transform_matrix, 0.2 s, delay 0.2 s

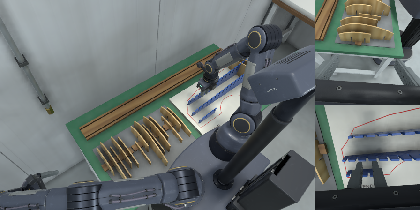R 336 -315 137, 1 -1 -100, -11 -99 1, 18. L 395 510 211, -9 -76 -64, -99 11 0, 110. Base. Camera -22 465 1191, 37 -42 -83, -69 -72 5
right matrix: 0.994 -0.109 0.006 0.336 -0.109 -0.994 -0.006 -0.315 0.006 0.005 -1.000 0.137; gripper: 0.018
left matrix: -0.068 -0.994 -0.087 0.395 -0.640 0.110 -0.760 0.510 0.765 0.005 -0.644 0.211; gripper: 0.110
base: 0.000 0.000 0.000

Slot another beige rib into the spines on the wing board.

right matrix: 0.994 -0.113 0.009 0.348 -0.113 -0.994 0.001 -0.216 0.009 -0.002 -1.000 0.135; gripper: 0.020
left matrix: -0.068 -0.994 -0.087 0.395 -0.640 0.110 -0.760 0.510 0.765 0.005 -0.643 0.211
